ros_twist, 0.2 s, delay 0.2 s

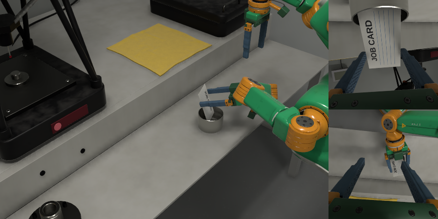R 388 -90 324, 0 0 -100, 0 100 0, 80. L 499 3 125, 89 32 -33, -34 94 0, 75. Camera -199 964 975, 55 -58 -61, -74 -68 -2

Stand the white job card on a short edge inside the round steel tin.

right_twist: {linear: {x: 0.001, y: 0.002, z: 0.000}, angular: {x: 0.00, y: 0.00, z: 0.00}}
right_gripper: {position: 0.080}
left_twist: {linear: {x: -0.002, y: 0.001, z: -0.044}, angular: {x: 0.00, y: 0.00, z: 0.00}}
left_gripper: {position: 0.072}
